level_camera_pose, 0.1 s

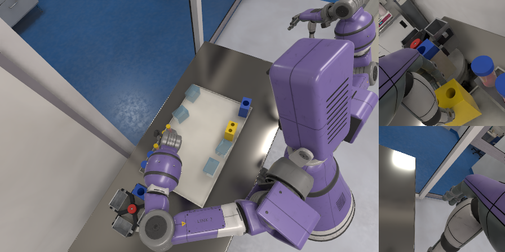R 410 747 749, 0 100 0, -56 0 83, 96, tips 15 -12 123, 21 106 124, 4 106 125, -12 107 122. L -225 908 190, 0 100 0, 67 0 75, 37, tips 15 -21 124, 24 -72 125, 6 -72 125, -10 -41 60. Base. Camera 1030, -10 91 41, 99 11 0
R602687437500600500444500583096t500500500i500500500m500500500r500500500 L444727297500600500567500575037t500500500i500500500m500500500r500500500 B500500500

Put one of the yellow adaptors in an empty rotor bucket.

R603687437 L442713296500600500570500572022t502471492i499514497m500513496r500500498
